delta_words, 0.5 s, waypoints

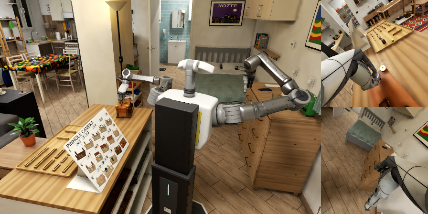R 610 482 1350, 0 100 0, 49 0 87, 104, tips 9 -10 133, 25 112 135, 7 113 135, -11 113 131. L -329 662 1529, -10 99 3, 17 -1 98, 11, tips 15 -31 134, 16 -68 135, 7 -48 68, -11 -46 60. Base. Camera 808, 0 42 91, 100 0 0

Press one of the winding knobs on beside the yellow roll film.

R left 1 tipaway 0 L left 1 down 4 tipaway 0 close 11t507473490i505525490m500500500r500501501 B500500500
